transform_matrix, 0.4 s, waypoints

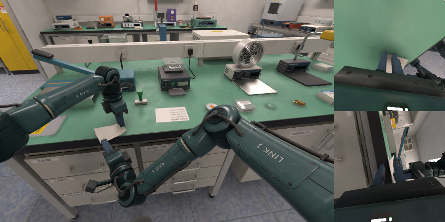R 487 157 853, 87 50 0, -1 0 100, 25. L 596 115 863, 1 -1 -100, -87 -50 0, 14. Head -8 37. Camera 114 -12 1269, 79 -11 -60, -14 -99 0
right matrix: -0.499 -0.007 0.867 0.487 0.867 0.005 0.499 0.157 -0.008 1.000 0.004 0.853; gripper: 0.025
left matrix: 0.500 -0.866 0.007 0.596 -0.866 -0.500 -0.014 0.115 0.016 0.001 -1.000 0.863; gripper: 0.014
head: -0.142 0.645

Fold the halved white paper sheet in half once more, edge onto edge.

right matrix: -0.498 -0.006 0.867 0.492 0.867 0.005 0.498 0.161 -0.007 1.000 0.003 0.853; gripper: 0.060
left matrix: 0.488 -0.873 -0.002 0.591 -0.873 -0.488 -0.020 0.114 0.016 0.011 -1.000 0.852
